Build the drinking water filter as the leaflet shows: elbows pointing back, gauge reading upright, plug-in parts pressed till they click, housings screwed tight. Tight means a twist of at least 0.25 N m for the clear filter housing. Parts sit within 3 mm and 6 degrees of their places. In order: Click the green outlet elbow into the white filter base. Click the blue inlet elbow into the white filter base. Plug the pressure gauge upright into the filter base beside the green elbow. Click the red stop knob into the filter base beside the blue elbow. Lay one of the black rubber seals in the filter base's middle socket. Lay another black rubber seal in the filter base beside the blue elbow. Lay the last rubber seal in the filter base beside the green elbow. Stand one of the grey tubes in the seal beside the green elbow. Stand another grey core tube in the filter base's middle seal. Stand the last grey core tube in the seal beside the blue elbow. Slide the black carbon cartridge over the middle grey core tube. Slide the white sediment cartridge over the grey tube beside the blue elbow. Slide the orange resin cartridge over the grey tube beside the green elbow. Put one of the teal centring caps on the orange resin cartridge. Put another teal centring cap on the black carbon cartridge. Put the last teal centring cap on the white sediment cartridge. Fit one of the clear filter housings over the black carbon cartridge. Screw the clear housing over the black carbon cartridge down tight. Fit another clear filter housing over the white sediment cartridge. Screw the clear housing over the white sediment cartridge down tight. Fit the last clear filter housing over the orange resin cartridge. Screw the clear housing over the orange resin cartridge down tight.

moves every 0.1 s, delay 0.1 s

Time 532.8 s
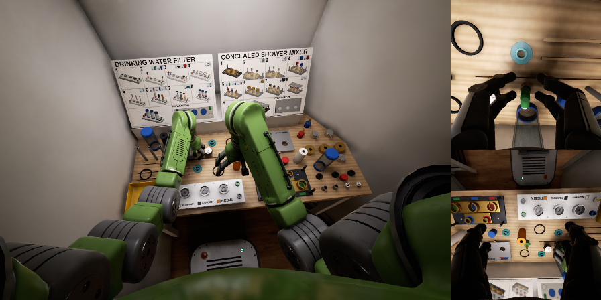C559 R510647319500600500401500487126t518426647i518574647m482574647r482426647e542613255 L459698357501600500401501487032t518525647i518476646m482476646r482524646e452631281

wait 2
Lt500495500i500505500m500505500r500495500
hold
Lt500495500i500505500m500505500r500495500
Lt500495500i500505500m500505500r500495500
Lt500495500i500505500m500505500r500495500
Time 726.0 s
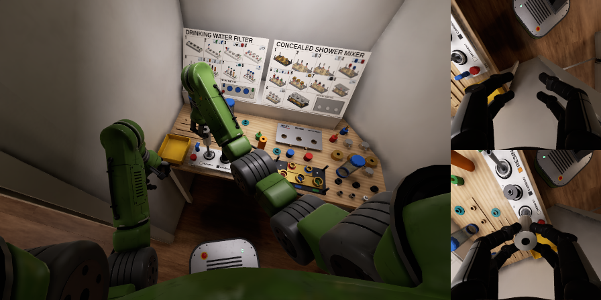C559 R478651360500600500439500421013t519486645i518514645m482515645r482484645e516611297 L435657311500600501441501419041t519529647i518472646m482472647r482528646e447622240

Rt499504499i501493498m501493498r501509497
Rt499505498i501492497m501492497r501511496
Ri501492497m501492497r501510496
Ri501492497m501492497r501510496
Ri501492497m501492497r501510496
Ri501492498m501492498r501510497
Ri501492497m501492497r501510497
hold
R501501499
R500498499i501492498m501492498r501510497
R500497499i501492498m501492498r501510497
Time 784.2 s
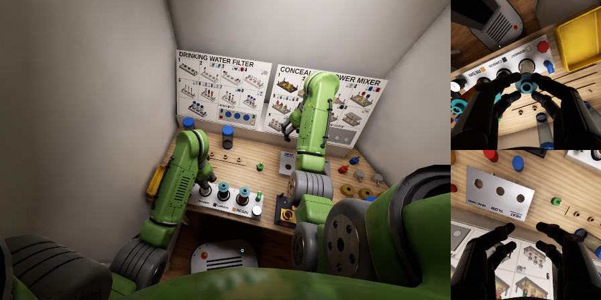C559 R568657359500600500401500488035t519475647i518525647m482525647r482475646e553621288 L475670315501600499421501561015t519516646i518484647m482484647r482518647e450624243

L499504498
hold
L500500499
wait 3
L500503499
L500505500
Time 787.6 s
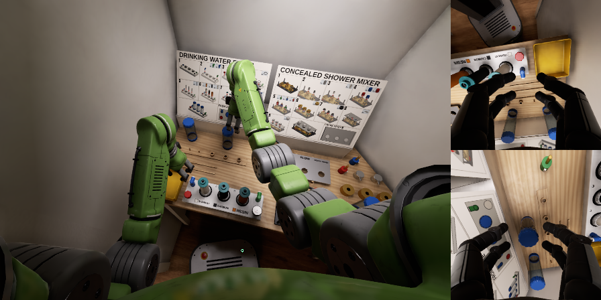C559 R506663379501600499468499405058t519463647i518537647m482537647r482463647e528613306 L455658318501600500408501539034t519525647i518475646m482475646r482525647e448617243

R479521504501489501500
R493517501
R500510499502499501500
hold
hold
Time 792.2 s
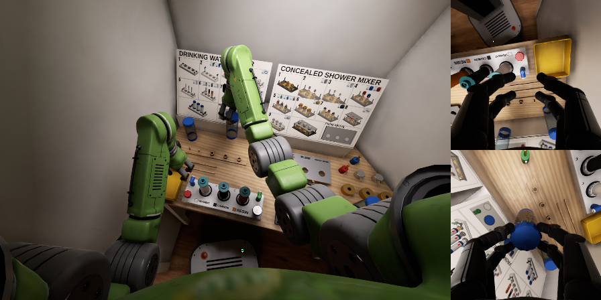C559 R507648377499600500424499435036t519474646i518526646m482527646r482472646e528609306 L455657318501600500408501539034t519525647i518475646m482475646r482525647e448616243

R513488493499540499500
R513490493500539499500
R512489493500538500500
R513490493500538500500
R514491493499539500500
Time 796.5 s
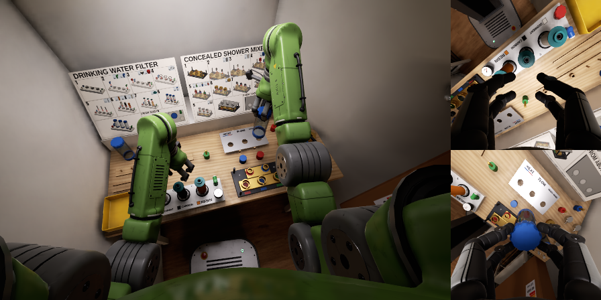C559 R533629366500600500554500584036t519474646i518526646m482527646r482473646e540594294 L455657318501600500408500539034t519525647i518475646m482475646r482525647e448617244

B489501440
B491501450
B493500461
B495500472
B497500485
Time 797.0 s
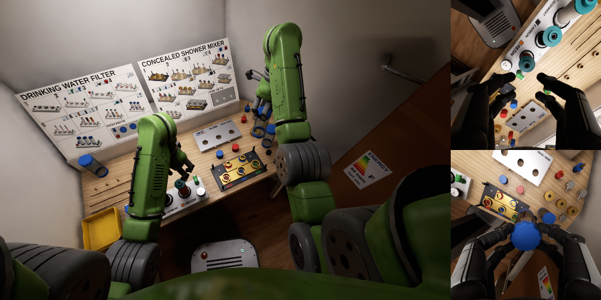C559 R533629366500600500554500584036t519474646i518526646m482527646r482473646e540595295 L455657318501600500408500539034t519525647i518475646m482475646r482525647e448617244

hold
hold
hold
hold
L500499498
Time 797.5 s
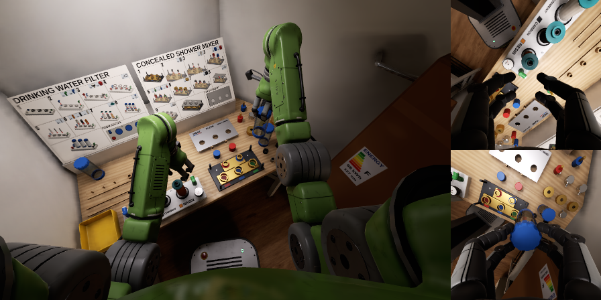C559 R533629366500600500554499584036t519474646i518526646m482527646r482473646e541594294 L455657318501600500408501539034t519525647i518475646m482475646r482525647e449617243

hold
Ri501472489m501469488r501531488
hold
Ri501472489m501469488r501531488
Ri501472489m501469488r501531488
R499499499500499500500i501472489m501469488r501531488 L499499499
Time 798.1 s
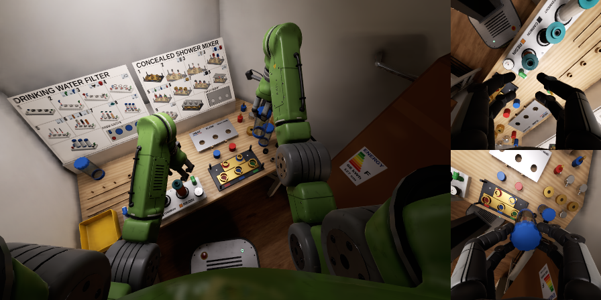C559 R533629366500600500554499584036t519474646i518526646m482527646r482473646e541594294 L455657318501600500408501539034t519525647i518475646m482475646r482525647e448617244

R495499498500493500500i501472489m501469488r501531488 L495499501500498500500
R489498498500484500500i501472489m501469488r501531488 L490500504500496500500
R482498497500474500500i501472489m501469488r501531488 L480500509500493500500
R477498497500466500500i501472489m501469488r501531488e491490497 L470499513500490500500e499501508
R474498496500461500500i501472489m501469488r501531488 L460499515500487500500
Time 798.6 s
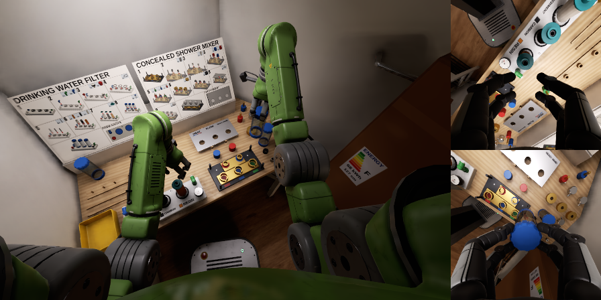C559 R527629365500600500528500596036t519474646i518526646m482527646r482473646e538592294 L448657321501600500405501532034t519525647i518475646m482475646r482525647e447617247

R473497496500460500500i501472489m501469488r501531488 L453499515500485500500
R473498495500460500500i501472489m501469488r501531488 L450499513500485501500
R473497494500460501500i501472489m501469488r501531488 L450497510501484501500
R474498493500460501500i501472489m501469488r501531488 L449498506501484501500
R475498493500460501500i501472489m501469488r501531488e490500500 L448499503501485501500
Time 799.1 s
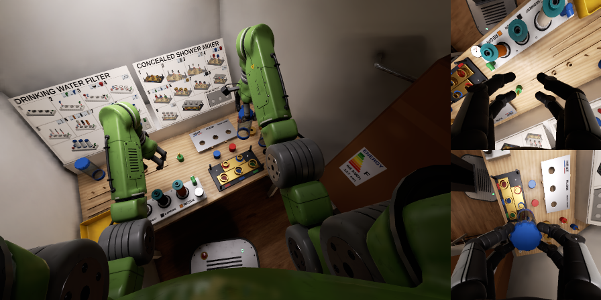C559 R513629363500600500456500590036t519474646i518526646m482527646r482473646e533589292 L424658328502600500400502505034t519525647i518475646m482475646r482525647e442617256

R475498492500460500500i501472489m501469488r501531488 L447500499500485501500
R474499492500461500500i501472489m501469488r501531488e489500499 L446500497500485501500
R474498492500460501500i501472489m501469487r501531487e489499500 L446499493500486501500e480495510
R474499491500460501500i501472489m501469487r501531487e489499499 L447498490500486501500
R475497490500460500500i501472489m501469487r501531487e489496498 L448498487500486501500
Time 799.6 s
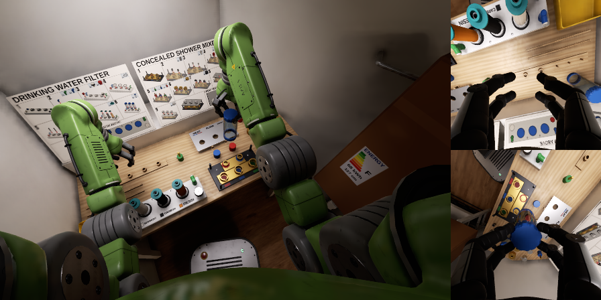C559 R500627359499600500407499537036t519474646i518526646m482527646r482473646e528587291 L395657326502600500402502478034t519525647i518475646m482475646r482525647e431614262

R475498489500460500500i502472489m501469488r501531487e488500500 L449500485500486501500e488498504
R475497489500460501500i502472489m502469488r501531487 L450500482500486501500e478498502
R476498489500460501500i502472489m502469487r502531487e489499499 L451500479500487501500e486499503
R477499487500460500500i502472489m502469487r502531487e489498498 L456499479500488501500
R477499486500460500500i502472489m502469487r502531487e489500497 L462499480500489501500e488496501
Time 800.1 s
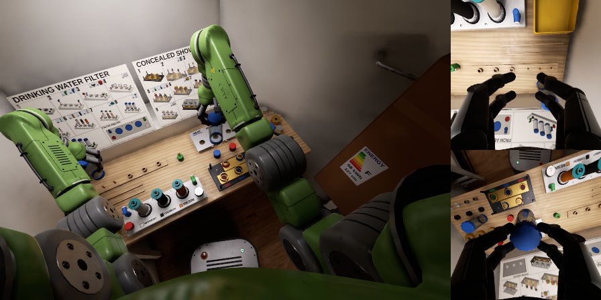C559 R486626354499600499407499464036t519474646i518526646m482527646r482473646e522586290 L368657317501600500411501454034t519525647i518475646m482475646r482525647e420611264

R478497486500460501500i502472489m502469488r502531487e490498497 L473498484500492501500
R478497487500460501500i502472489m502469488r502531487e489499498 L484499488500495501500
R478498486500460501500i502472489m502469487r502531487e489497497 L493498494
R478499484500460500500i502472489m502469487r502531487e488499497 L499499497
R478497483500460500500i502472489m502469487r502531487e488498496
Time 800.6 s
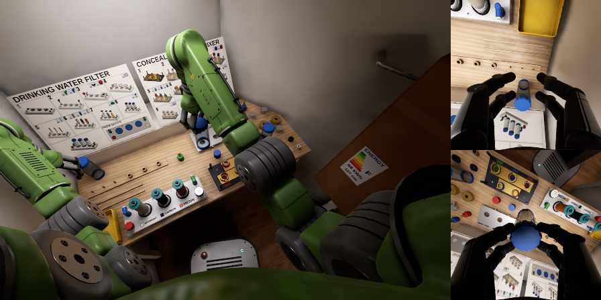C559 R474626348500600499455499411036t519474646i518526646m482527646r482473646e517586288 L357657312501600500416501445034t519525647i518475646m482475646r482525647e416610263

R478498482500460500500i502472489m502469487r502531487e488499496
R478497482500460501500i502472489m502469487r502531487e489498495
R478497481500460501500i502472489m502470487r502531487e489499495
R479496481500460501500i502472489m502470487r502531487e489498494
R480497480500460501500i502472489m502470488r502531487e490498494
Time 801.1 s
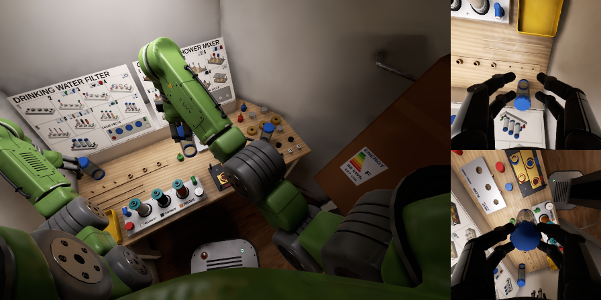C559 R461625339500600499527499404036t519474646i518526646m482527646r482473646e511585285 L357657311501600500416501445034t519525647i518475646m482475646r482525647e416611263

R481498480500460500500i502472489m502470488r502531487e490498493
R481498479500460500500i502472489m502470488r502531487e490499493 Le498506502
R481498479500460501500i502472489m502470488r502531487e490498493
R482498479500460501500i502472489m502470488r502531487e490499493 Le498501501
R482497479500460501500i502472489m502470488r502531487e490498493
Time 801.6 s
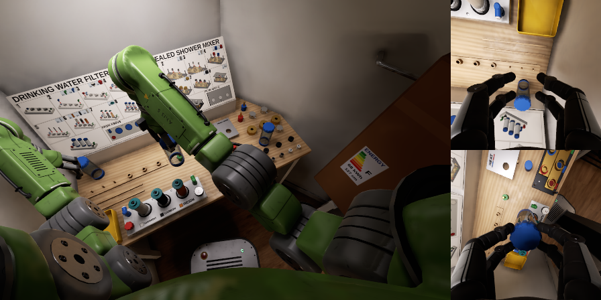C559 R450624328501600499585499447036t519474646i518526646m482527646r482473646e506583280 L357656312500600500416501445034t519525647i518475646m482475646r482525647e416611263

R483499478500460500500i502472489m502470488r502531487e490499493
R484499477500460500500i502472489m502470488r502531487e491499492
R484498477500460501500i502472489m502470488r502531487e492499492
R485499476500460501500i502472489m502470488r502531487e493499492
R485500476500460500500i502472489m502470488r502531487e492501491
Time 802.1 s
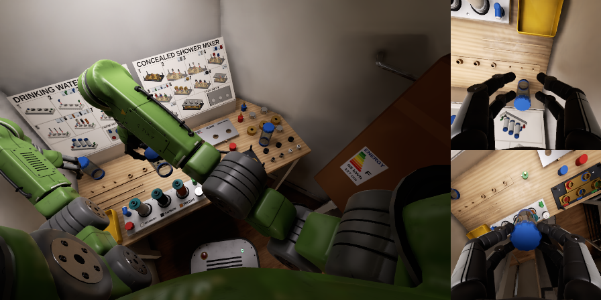C559 R440624317501600500598499519036t519474646i518526646m482527646r482473646e502583276 L358657312501600500416501445034t519525647i518475646m482475646r482525647e416611263

R485503475500460500500i502472489m502470488r502531487e492502491
R486507475500460501500i502472489m502470488r502531487e492506491 Le499499501
R488514476500463501500i502472489m502470488r502531487
R490522480500469500500i502472489m502470488r502531487
R495523487500481500500i502472489m502470488r502531487
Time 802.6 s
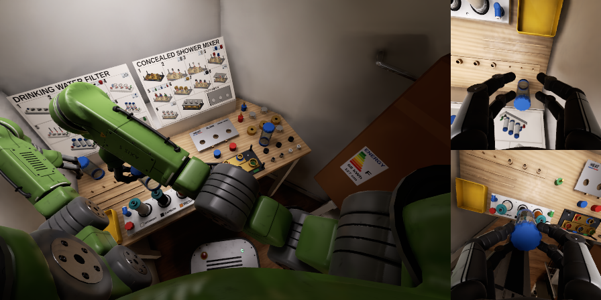C559 R432628304501600501562499578036t519474646i518526646m482527646r482473646e499586271 L358657312500600500416501445034t519525647i518475646m482475646r482525647e416611263

R499518495i502472489m502470488r502531487
R502510499500499501500i502472489m502470488r502531487
Ri502472489m502470488r502531487
Ri502472489m502470488r502531487
Ri502472489m502470488r502531487
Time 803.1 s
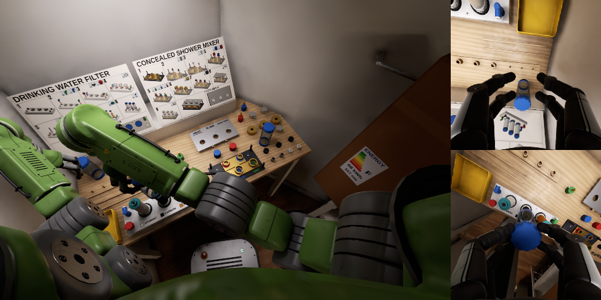C559 R431635302500600501553499585036t519474646i518526646m482527646r482473646e500589270 L358657312501600500416501445034t519525647i518475646m482475646r482525647e416611263

R501499499500500500500i502472489m502470488r502531487
Ri502472489m502470488r502531487
Ri502472489m502470488r502531487
R502499499i502472489m502470488r502531487
Ri502472489m502470488r502531487
Ri502472489m502470488r502531487
R502499499i502472489m502470488r502531487
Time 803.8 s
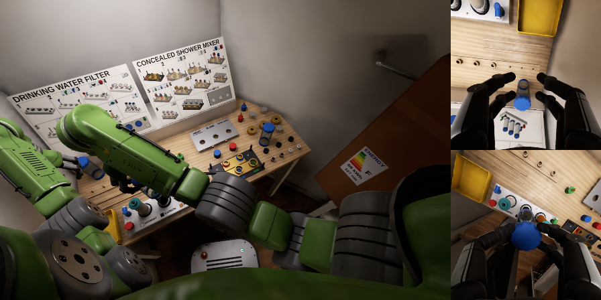C559 R431635302500600501553499585036t519474646i518526646m482527646r482473646e500589270 L358656312501600500416501445034t519525647i518475646m482475646r482525647e416611263

R503499499i502472489m502470488r502531487 L502498499
Ri502472489m502470488r502531487
Ri502472489m502470488r502531487
Ri502472489m502470488r502531487
Ri502472489m502470488r502531487
R501502499i502472489m502470488r502531487
R502508499i502472489m502470488r502531487
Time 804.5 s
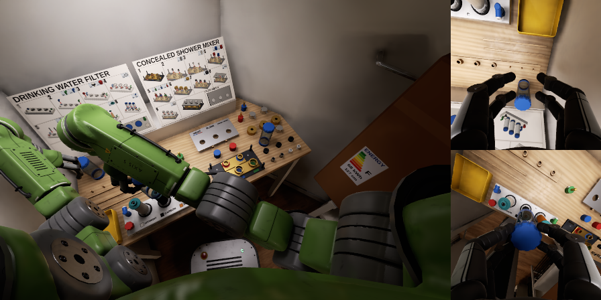C559 R431636302500600501553499585036t519474646i518526646m482527646r482473646e500590270 L358656312501600500416501445034t519525647i518475646m482475646r482525647e416611263

R502516499i502472489m502470488r502531487
R502524499i502472489m502470488r502531487
R501529499i502472489m502470488r502531487
R501532498i502472489m502470488r502531487
R502532499i502472489m502470488r502531487
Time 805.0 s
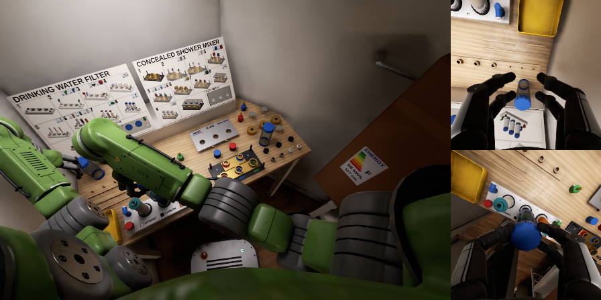C559 R431649302501600501553499585036t519474646i518526646m482527646r482473646e501598270 L358656312501600500416501445034t519525647i518475646m482475646r482525647e416611263

R503532499i502472489m502470488r502531487
R502527500i502472489m502470488r502531487
R501519500i502472489m502470488r502531487
R501511500i503472489m502470488r502531487
Ri503472489m502470488r502531487
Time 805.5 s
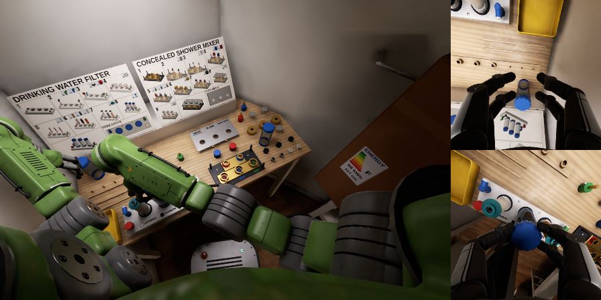C559 R432662303501600501553499585036t519474646i518526646m482527646r482473646e502604269 L358656312501600500416501445034t519525647i518475646m482475646r482525647e416611263

Ri503472489m503470488r502531487
Ri503472489m503470488r502531487
Ri503472489m503470488r503531487
Ri503472489m503470488r503531487
Ri503472489m503470488r503531487
Ri503472489m503470488r503531487
Ri503472489m503470488r503531487
R502500498i503472489m503470488r503531487
R501502498i503472489m503470488r503531487
R501504498i503472489m503470488r503531487
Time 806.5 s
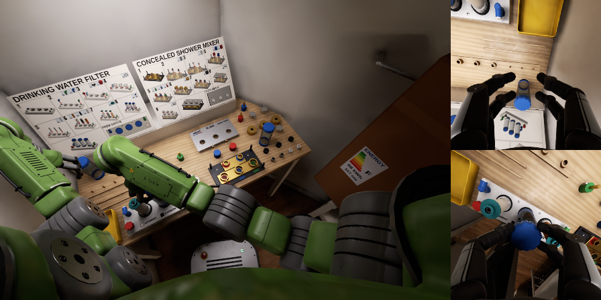C559 R432662302500600501553499585036t519474646i518526646m482527646r482473646e502605269 L358656312501600500416501445034t519525647i518475646m482475646r482525647e416611263

R501505498i503472489m503470488r503531487
R501506499i503472489m503470488r503531487
R502505499i503472489m503470488r503531487
R502503499i503472489m503470488r503531487
Ri503472489m503470488r503531487
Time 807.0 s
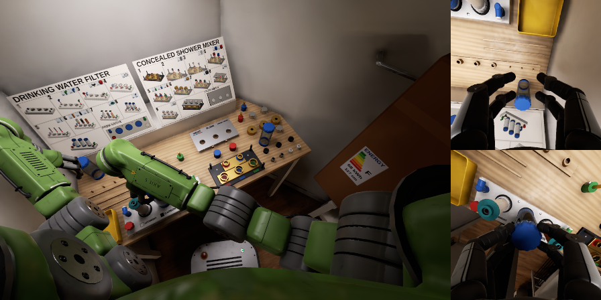C559 R432665302500600501553499585036t519474646i518526646m482527646r482473646e502606269 L358656312501600500416501445034t519525647i518475646m482475646r482525647e416611263

Ri503472489m503470488r503531487
Ri503472489m503470488r503531487
Ri503472489m503470488r503531487
Ri503472489m503470488r503531487
Ri503472489m503470488r503531487
Ri503472489m503470488r503531487
Ri503472489m503470488r503531487
R501501499500505500500i503472489m503470488r503531487
R501501499500515500500i503472489m503470488r503531487
R501501498500528500500i503472489m503470488r503531487
R501501498500540500500i503472489m503470488r503531487
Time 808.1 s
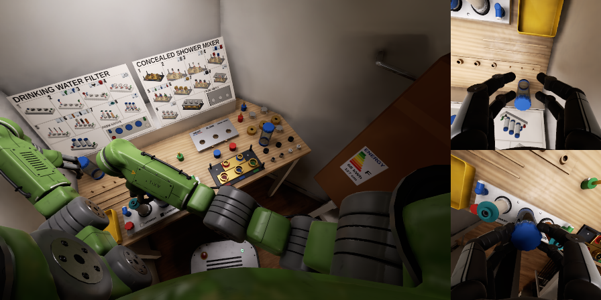C559 R431665302500600501565499576036t519474646i518526646m482527646r482473646e502607269 L358656312500600500416501445034t519525647i518475646m482475646r482525647e416611264

R501501499500547500500i503472489m503470488r503531487
R502501499500550500500i503472489m503470488r503531487
R502501499500550500500i503472489m503470488r503531487
R501501499500550500500i503472489m503470488r503531487
R501501499500550500500i503472489m503470488r503531487
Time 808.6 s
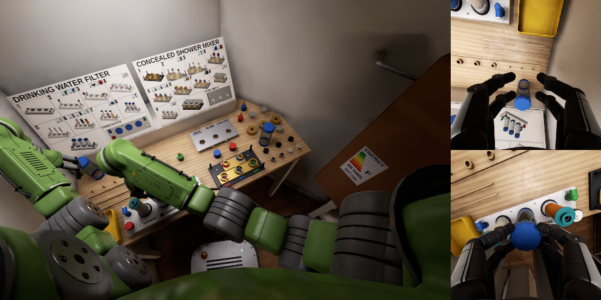C559 R432665303501600501600499501036t519474646i518526646m482527646r482473646e501611270 L358656312501600500416501445034t519525647i518475646m482475646r482525647e416611264

R502501498499551500500i503472489m503470488r503531487
R501501498499551500500i503472489m503470488r503531487
R501501498500550500500i503472489m503470488r503531487
R501501498500550500500i503471489m503470488r503531487
R501501498500550500500i503472489m503470488r503531487
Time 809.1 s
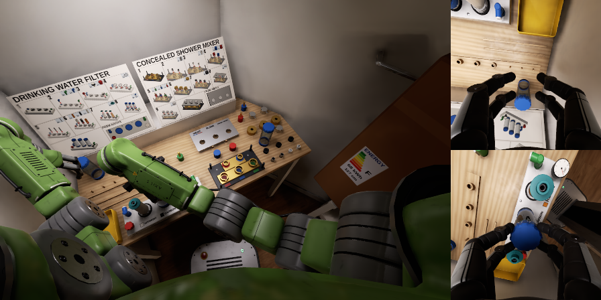C559 R432665303500600500562499422036t519474646i518526646m482527646r482473646e501615270 L358656312500600500416501445034t519525647i518475646m482475646r482525647e416611263

R501501498500550500500i503472489m503470488r503531487
R501501498500550500500i503472489m503470488r503531487
R501501498500551500500i503472489m503470488r503531487
R501501498500551500500i503472489m503470488r503531487
R501501498500550500500i503472489m503470488r503531487
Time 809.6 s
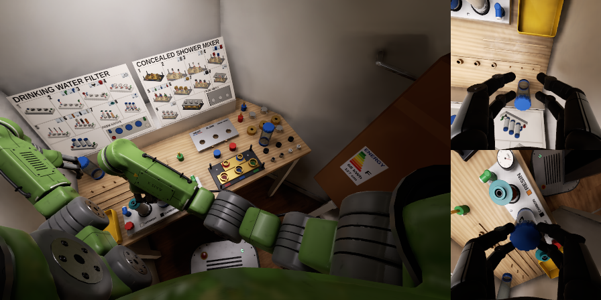C559 R432665303500600499476500403036t519474646i518526646m482527646r482473646e501618270 L358656312501600500416501445034t519525647i518475646m482475646r482525647e416611263

R501501498500550500500i503472489m503470488r503531487
R502501498500550501500i503472489m503470488r503531487
R502501498500550501500i503472489m503470488r503531487
R502501498500550500500i503472489m503470488r503531487
R501501498500550500500i503472489m503470488r503531487
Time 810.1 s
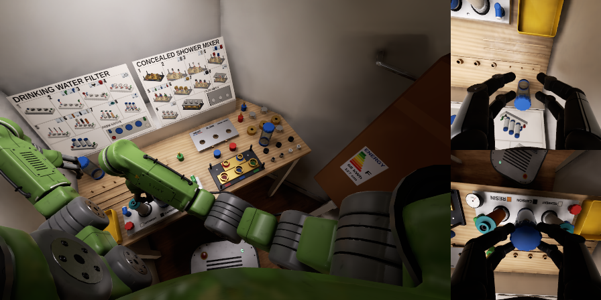C559 R433665302499600500409499459036t519474646i518526646m482527646r482473646e501622270 L358656312501600500416501445034t519525647i518475646m482475646r482525647e416611263

R501501498500551500500i503472489m503470488r503531487
R501501498500551500500i503472489m503470488r503531487
R501501498500550500500i504472489m503470488r503531487
R501501498500550500500i504472489m503470488r503531487
R501501498500545500500i504472489m504470488r503531487
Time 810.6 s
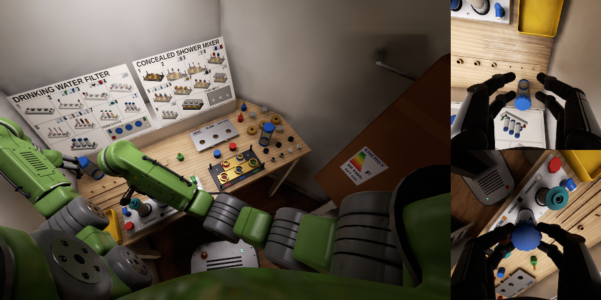C559 R432666302499600500412499547036t519474646i518526646m482527646r482473646e500624270 L358656312500600500416501445034t519525647i518475646m482475646r482525647e416611263

R502501499500535500500i504472489m504470488r503531487
R502501499500522500500i504472489m504470488r504531487
R502501499500510500500i504472489m504470488r504531487
Ri504472489m504470488r504531487
Ri504472489m504470488r504531487
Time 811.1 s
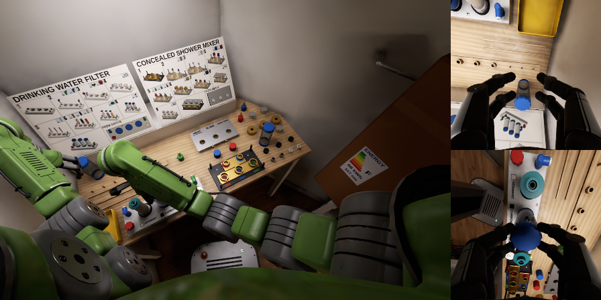C559 R432666302499600500441499580036t519474646i518526646m482527646r482473646e500624270 L358656312501600500416501445034t519525647i518475646m482475646r482525647e416611263

Ri504472489m504470488r504531487
Ri504472489m504470488r504531487
Ri504472489m504470488r504531487
Ri504472489m504470488r504531487
Ri504472489m504470488r504531487
Rt499510497i502485496m502484496r502516496
Rt500499500i500499500m500499500r500501500
Ri500501500m500501500r500499500
Rt500499500i500501500m500501500r500499500
Rt500498500i500501500m500501500r500499500
Rt500497500i500502500m500502500r500498500
Rt500493500i500507500m500506500r500494500
Ri500508500m500506500r500493500
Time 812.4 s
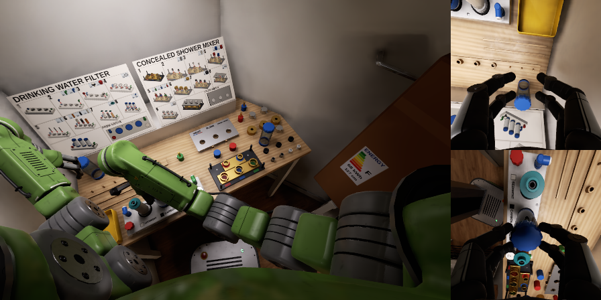C559 R432666302500600500441499580044t519470646i518530646m482531646r482470646e500624270 L358656312501600500416501445034t519525647i518475646m482475646r482525647e416611263

Ri500506500m500504500r500496500
R501499499t499499501i500502501r500499501
R501499499500495500500m500500501e500496500
R501499499500484500500i500499500e501495500 Le498503501
R502499498500470501500
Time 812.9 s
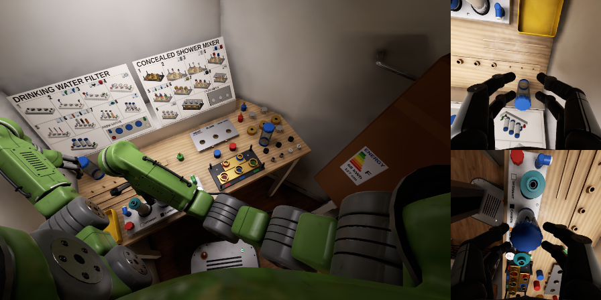C559 R432667302500600500436500577055t518465647i518536647m482536647r482465647e500624270 L358657312500600500416501445034t519525647i518475646m482475646r482525647e416612263

R502500499500457500500
R502498499500450500500
R502499499500447500500
R502499499500447500500
R501498499500447500500
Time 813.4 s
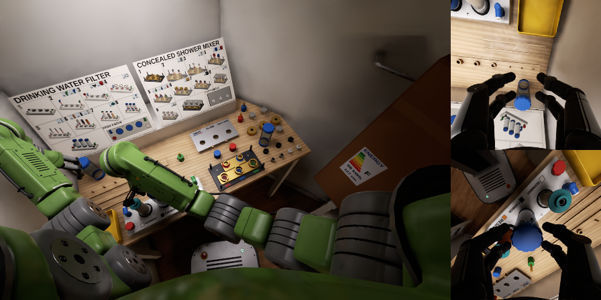C559 R433667302499600500400499504054t518465647i518535646m482536647r482465647e501623270 L358657312501600500416501445034t519525647i518475646m482475646r482525647e416612264

R501499499500447500500
R501499500500446500500
R501499500500447500500
R501499499500447500500
R501499499500447500500
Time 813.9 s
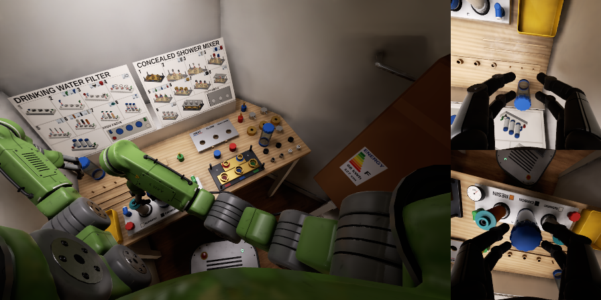C559 R433667303500600499440499420054t518465647i518535646m482535647r482465647e501620270 L358657312501600500416501445034t519525647i518475646m482475646r482525647e416612264

R501498499500447500500
R501499499501447500500
R501500499501446501500
R501499499500446500500
R501499500500447500500
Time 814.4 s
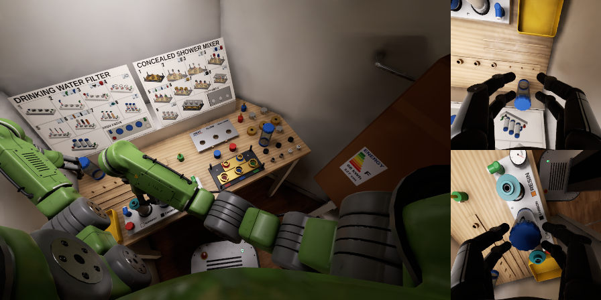C559 R432667303500600500534500406054t518465647i518535646m482535647r482465647e501617270 L358657312501600500416501445034t519525647i518475646m482475646r482525647e416612264

R501499499500447500500
R501499499500447500500
R501499499500447500500
R502499499500447500500
R503499499500447501500
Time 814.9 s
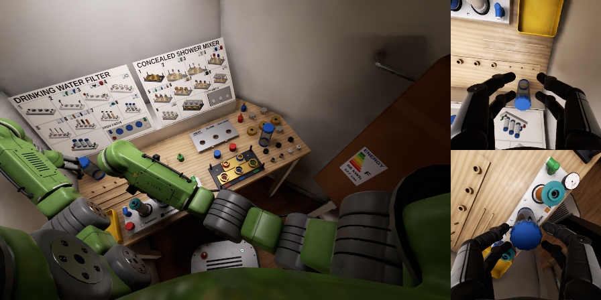C559 R432667303501600500597499475054t518465647i518535646m482535647r482465647e501614270 L358657312501600500416501445034t519525647i518475646m482475646r482525647e416612264

R502499499500447501500
R501499499500446500500
R501499499500446500500
R501499499500447500500
R501499500500447500500
